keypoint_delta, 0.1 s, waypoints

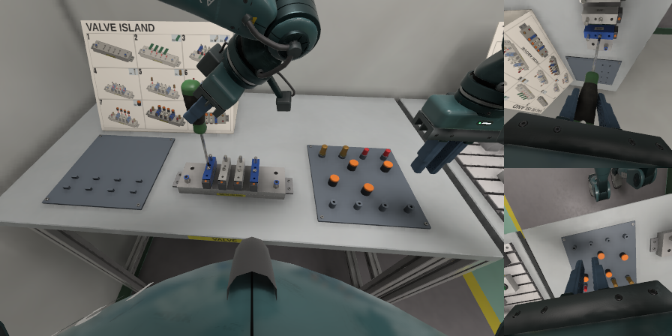R 305 276 255, 0 100 0, -100 0 6, 15. L -98 217 337, -68 70 24, -32 2 -95, 32. Base. Head 0 48. Camera 428, 0 74 67, 100 0 0

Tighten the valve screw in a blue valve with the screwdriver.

R500500500 L501509500503497514494498487 B500500500 E498499
